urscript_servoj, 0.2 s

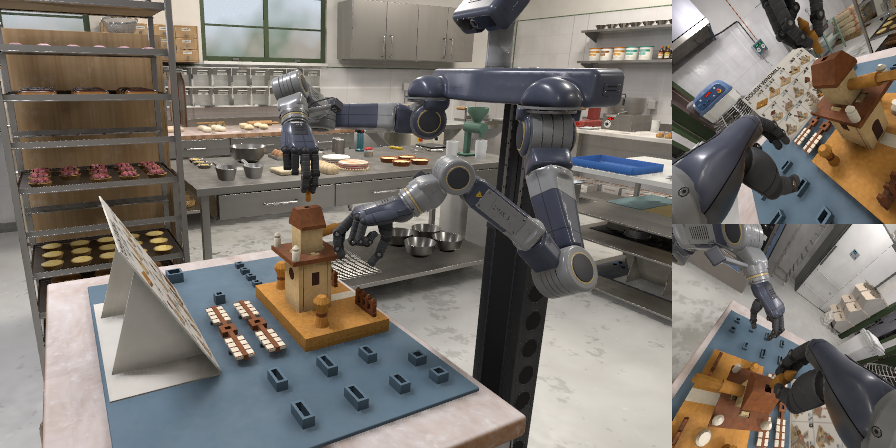R joints 25 93 -75 72 108 -70 -31, 546 -7 1213, 2 5 -100, 23 97 5, 8, tips 16 37 122, 24 62 125, 5 59 124, -10 43 56, -22 42 51. L joints 56 38 -59 113 41 -72 -1, 522 173 1110, 28 -13 -95, -86 40 -31, 48, tips 15 -15 124, 24 -78 125, 6 -78 125, -10 -40 66, -21 -39 60. Torso joints 704. Base. Camera 998 977 1448, -45 -85 -28, -88 47 1
servoj([0.4390, 1.6251, -1.3060, 1.2504, 1.8777, -1.2282, -0.5351]) # right
rq_move(233) # right
set_thumb([0.016, 0.037, 0.122]) # right
set_index([0.024, 0.062, 0.125]) # right
set_middle([0.005, 0.059, 0.124]) # right
set_ring([-0.010, 0.043, 0.056]) # right
set_little([-0.022, 0.042, 0.051]) # right
servoj([0.9757, 0.6579, -1.0272, 1.9722, 0.7243, -1.2524, -0.0130]) # left
rq_move(128) # left
set_thumb([0.015, -0.015, 0.124]) # left
set_index([0.024, -0.078, 0.125]) # left
set_middle([0.006, -0.078, 0.125]) # left
set_ring([-0.010, -0.040, 0.066]) # left
set_little([-0.021, -0.039, 0.060]) # left
set_torso([0.704])
set_base([0.000, 0.000, 0.0000])

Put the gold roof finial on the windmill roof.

servoj([0.4404, 1.6206, -1.3072, 1.2545, 1.8753, -1.2258, -0.5358]) # right
rq_move(255) # right
set_thumb([0.017, 0.058, 0.113]) # right
set_index([0.021, 0.046, 0.119]) # right
set_middle([0.005, 0.050, 0.120]) # right
set_ring([-0.010, 0.042, 0.056]) # right
set_little([-0.021, 0.042, 0.051]) # right
servoj([0.9766, 0.6569, -1.0274, 1.9728, 0.7243, -1.2524, -0.0135]) # left
rq_move(129) # left
set_little([-0.021, -0.039, 0.059]) # left
